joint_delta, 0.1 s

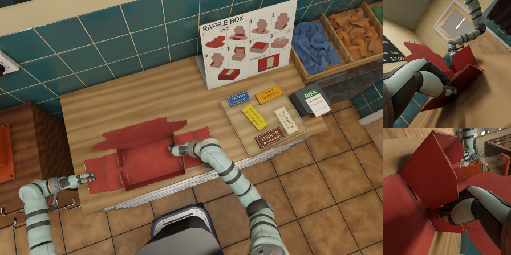R joints 18 22 -13 106 74 -77 -47, 482 -126 42, 51 7 -86, 9 99 14, 0, tips 14 35 104, 18 44 105, 4 44 105. L joints 30 35 -9 57 152 -111 -61, 469 236 38, 1 -67 -74, -1 74 -67, 1, tips 13 -31 106, 18 -43 106, 3 -45 106. Torso joints 309. Base. Camera 256 -112 1010, 28 -10 -95, -33 -94 1

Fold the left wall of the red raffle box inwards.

R500498500492500503495500t510532481i498481490m502481486 L501500500499500500500499t503472485i498518491m500507495 B500500500
